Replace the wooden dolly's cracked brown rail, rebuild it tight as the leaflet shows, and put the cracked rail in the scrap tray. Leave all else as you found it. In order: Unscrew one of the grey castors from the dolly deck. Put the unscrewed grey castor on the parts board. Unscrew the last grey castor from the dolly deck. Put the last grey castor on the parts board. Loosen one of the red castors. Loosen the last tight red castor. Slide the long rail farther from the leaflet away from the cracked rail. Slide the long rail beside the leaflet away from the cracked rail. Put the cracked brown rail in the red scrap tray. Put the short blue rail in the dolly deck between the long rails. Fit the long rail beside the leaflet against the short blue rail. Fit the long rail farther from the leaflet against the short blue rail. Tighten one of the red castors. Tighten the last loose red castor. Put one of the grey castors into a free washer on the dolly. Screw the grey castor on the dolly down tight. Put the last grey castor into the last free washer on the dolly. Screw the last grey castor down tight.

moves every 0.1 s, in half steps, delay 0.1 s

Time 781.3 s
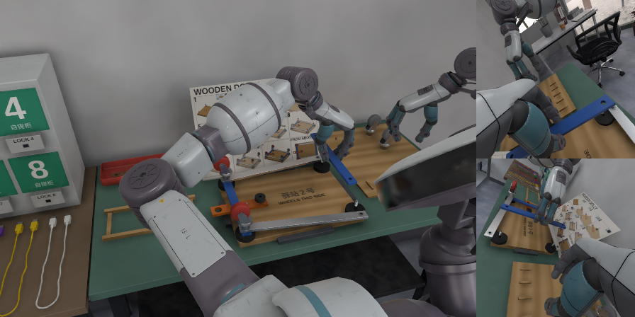C535 R622654494500600500404500527039t521528653i530587655m506587654e716613403 L565658475500600499403500475019t522464653i530425655m506424654e456632404

L527562506e513524506
L511564504
L500542500
hold
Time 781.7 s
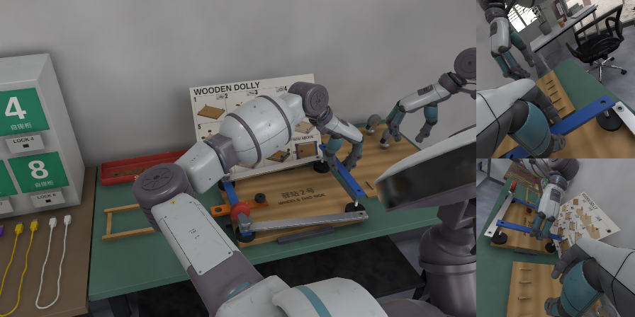C535 R622655494500600500404500527039t521528653i530587655m506587654e716613403 L570669477500600500403500475019t522464653i530425655m506424654e458636405

L500498500
hold
hold
hold
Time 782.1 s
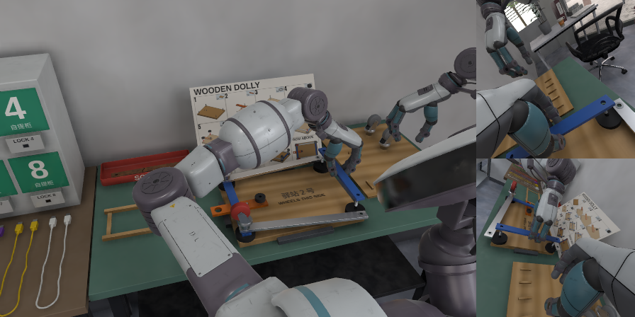C535 R622654494500600500404500527039t521528653i530587655m506587654e716613403 L570671477500600500403500475019t522464653i530425655m506424654e457637405

L500504500500498500500
L499508502
L499512502498500499500
L499512502
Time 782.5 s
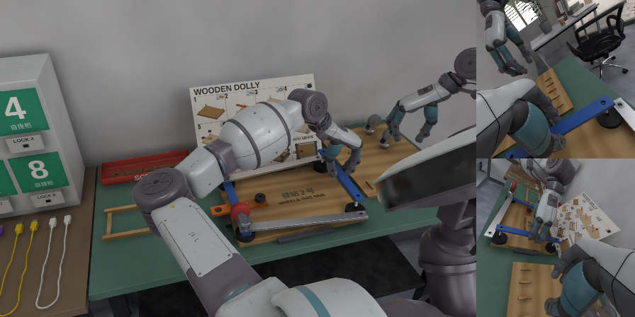C535 R622654494500600500404500527039t521528653i530587655m506587654e716613403 L570672477500600500403500475019t522464653i530425655m506424654e457638405

L502512501498500499500t503472491i499521492
L502510501499498497500
L502506501
hold
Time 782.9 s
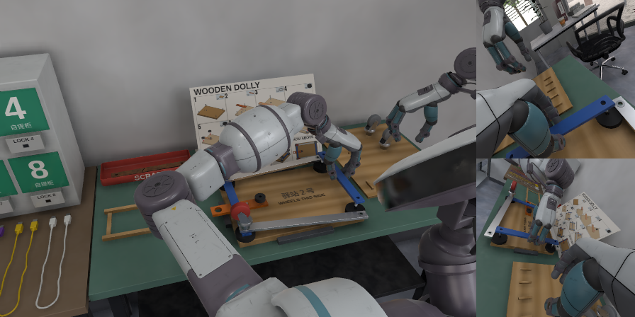C535 R622654494500600500404500527039t521528653i530587655m506587654e716613403 L570675477502600498403501474019t522464653i530425655m506424654e458640405

hold
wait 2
L498500499498502499500
L496502499
L498504499
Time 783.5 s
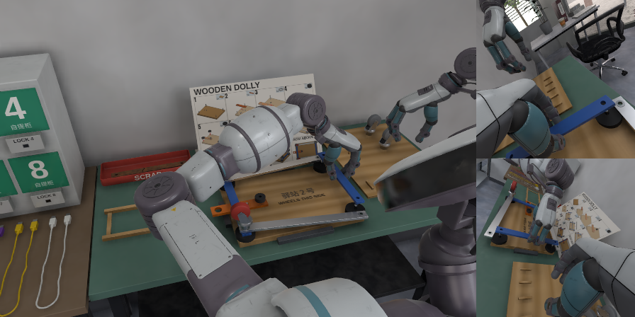C535 R622654494500600500404500527039t521528653i530587655m506587654e716613403 L570675477502600498403501475019t522464653i529425655m506424654e458640404

L500504500
L500504500
L500504500
L500506500
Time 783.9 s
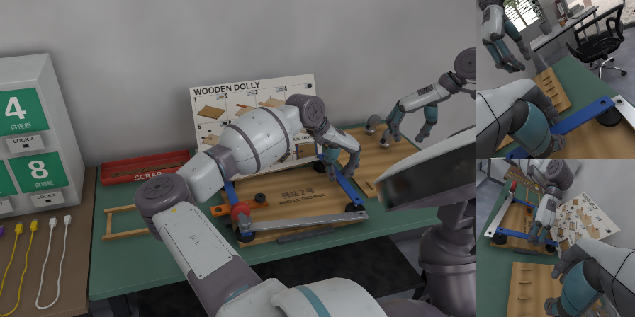C535 R622654494500600500404500527039t521528653i530587655m506587654e716613403 L570676477502600498403501475019t522464653i529425655m506424654e458641404

L500506500
L500506500
L500506500
L500506500
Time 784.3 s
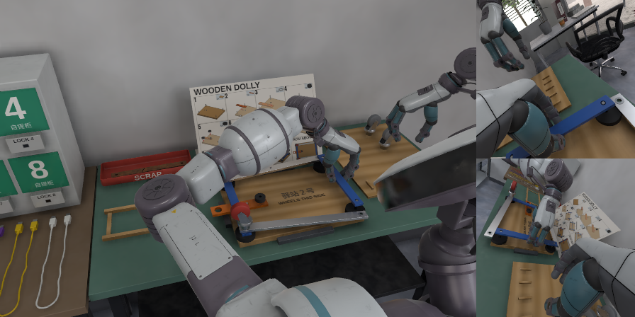C535 R622654494500600500404500527039t521528653i530587655m506587654e716613403 L570678477502600498403501475019t522464653i529425655m506424654e458642404

L500504500
hold
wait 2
L501502498
L501506498
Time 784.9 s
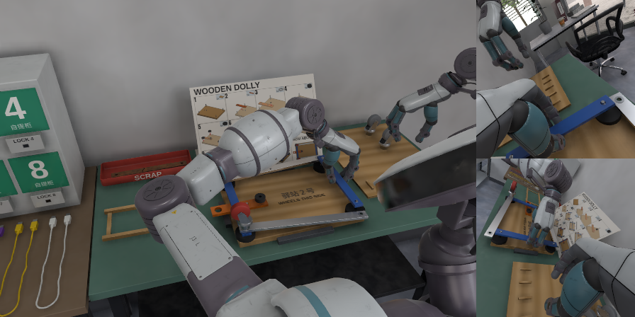C535 R622654494500600500404500527039t521528653i530587655m506587654e716613403 L570678477502600498403501475019t522464653i529425655m506424654e458642404

L500508500
L499508502
L500508500
L500508500
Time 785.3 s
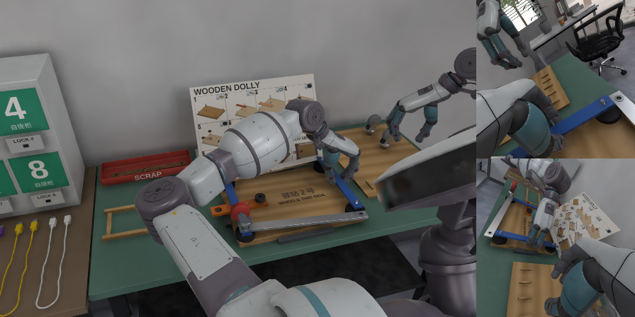C535 R622654494500600500404500527039t521528653i530587655m506587654e716613403 L570680477502600497403501475019t522464653i529425655m506424654e458643404

L500506500
L500506500
L501506498
L501506498t502472491m500507498
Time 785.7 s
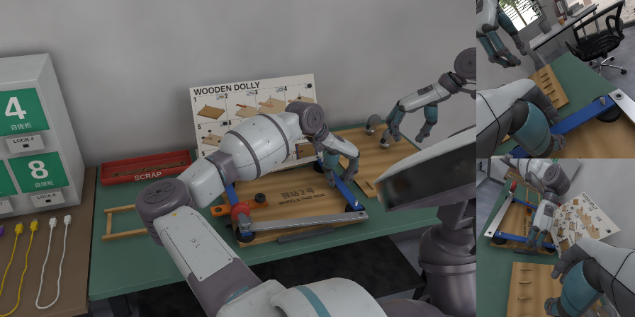C535 R622654494500600500404500527039t521528653i530587655m506587654e716613403 L570682477502600497403501475019t522464653i529425655m506424654e458644404

L500506500
L500506500
L500504500
L500502500
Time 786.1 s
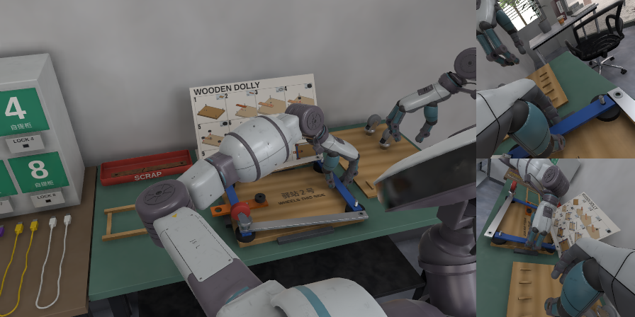C535 R622654494500600500404500527039t521528653i530587655m506587654e716613403 L570683477502600498403501475019t521464653i529425655m505424654e458645404

hold
L500502500
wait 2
L500504500t501485496i500511496m501503498
Lt501500500i500501500m500501500
Lt500501500i500499500m500499500
hold
Lt500500499i500499500m500499500
Lt500501500i500499500m500499500
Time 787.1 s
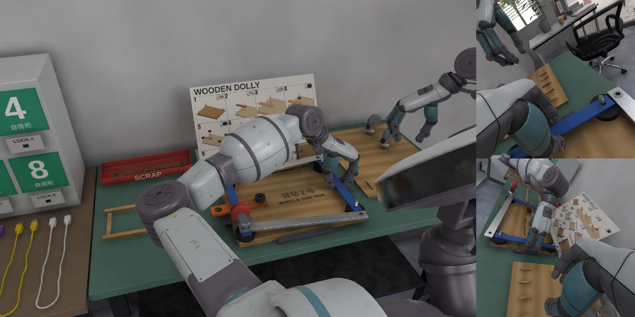C535 R622654494500600500404500527039t521528653i530587655m506587654e716613403 L570683477502600498403501475023t521466653i529423655m506423655e458645404

Lt500504500i500495500m500494500
Lt500508500i500489499m500491500
Lt500509500i500488499m500489500
Lt500505500i500492500m500493500
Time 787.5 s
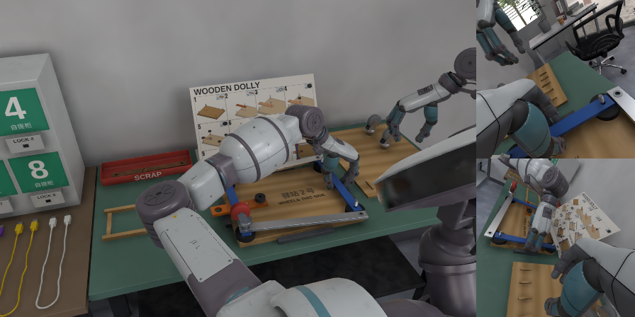C535 R622654494500600500404500527039t521528653i530587655m506587654e716613403 L570684477502600498403501475035t521472653i529416655m505416655e458645404

Lt500501500
Lt500498500
hold
Lt500499500
L500492500e499488502
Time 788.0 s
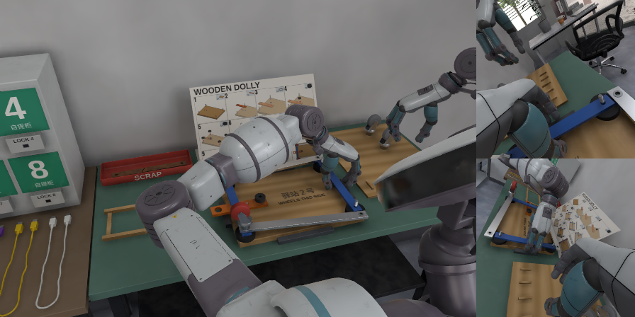C535 R622654494500600500404500527039t521528653i530587655m506587654e716613403 L570684477502600498403501475043t521473653i529410655m505411655e458645404

L499478502
L499466502
L500464500
L503464499
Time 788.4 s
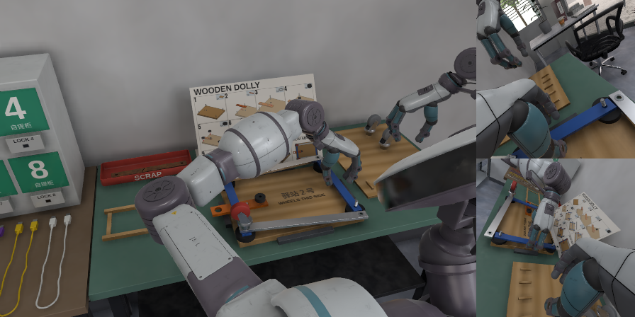C535 R622654494500600500404500527039t521528653i530587655m506587654e716613403 L570679477502600498403501475043t521473653i529410655m505411655e458643404

L502464501
L500472500
L500484500
L500496500
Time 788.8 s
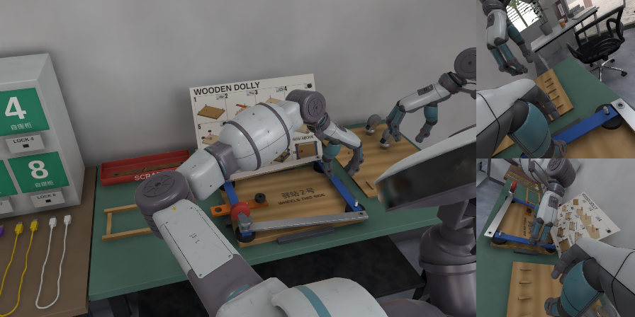C535 R622654494500600500404500527039t521528653i530587655m506587654e716613403 L570672477502600498403501475043t521473653i529410655m505411655e458639405

hold
hold
L487466496503500503500e489474496
L471434493505500504500
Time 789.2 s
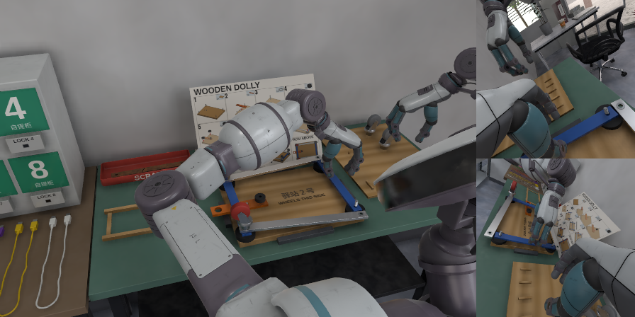C535 R622654494500600500404500527039t521528653i530587655m506587654e716613403 L570672477502600498403501475043t521473653i529410655m505411655e458639405

L455416488
L447428483500498500500e464462480
L436442482
L426452481499496502500
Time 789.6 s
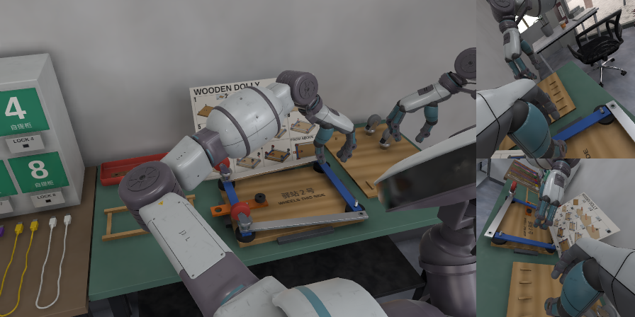C535 R622654494500600500404500527039t521528653i530587655m506587654e716613403 L559655474501600500403501474043t521473653i529410655m505411655e450630400

L419464477499496502500
L417466472500496500500e441486452
L415472469498496499500
L415476471498496499500
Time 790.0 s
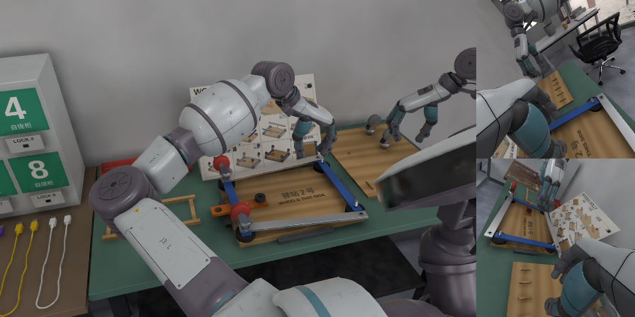C535 R622654494500600500404500527039t521528653i530587655m506587654e716613403 L544649470500600501404501471043t521473653i529410655m505411655e441628394

L417482472497496501500e447494448
R496500501500502500500 L416486474499494502500
R470498503500510500500 L415488469497494501500
R440496504500520500500e484484518 L414486467498494499500e452498439
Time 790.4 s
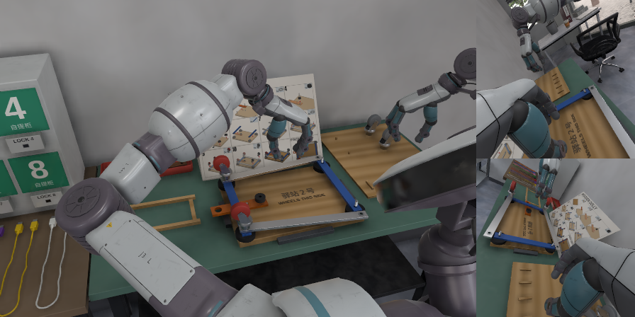C535 R622654494500600500404500528039t521528653i530587655m506587654e716614403 L527645464500600501405500468043t521473653i529410655m505411655e430627383

R422496503500526500500 L412488466498494499500
R420494500500526500500 L413490464500494500500
R424498502500526500500 L416496466499494502500e458498434
R425498504502526501500 L417496470499494502500
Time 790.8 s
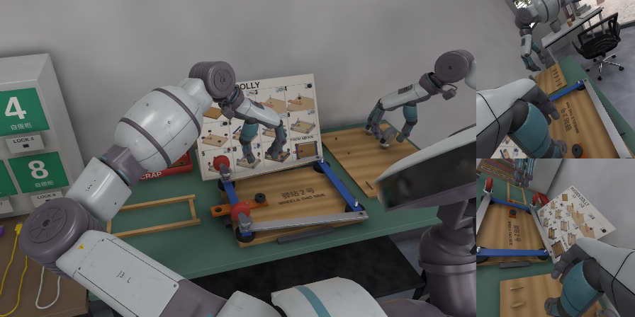C535 R606653495500600499410500544039t521528653i530587655m506587654e712611408 L509643456500600501407501464043t521473653i529410655m505411655e420627369

R425500504502526501500 L417496470498494499500
R426500502502526501500e465480531 L414498467498494499500
R424500503500526500500 L415496465500492500500e467494431
R426502502500526500500 L417496464499492502500
